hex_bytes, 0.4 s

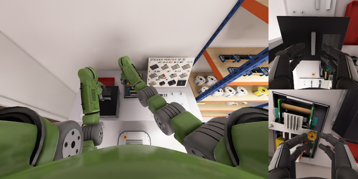R -66 710 485, 1 100 0, -96 0 -29, 33, tips 18 -24 147, 18 24 147, -18 24 147, -18 -24 147. L -253 637 313, 0 100 0, 0 0 100, 46, tips 18 31 147, 18 -31 146, -18 -31 147, -18 31 146. Base. Head 0 60. Camera 824, 0 87 50, 100 0 0

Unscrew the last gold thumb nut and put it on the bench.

8067C97FF7FC808BAABD6800800800800800800800800800800800800800800800800800800A17800800800800800800800800800800800800800800800800800
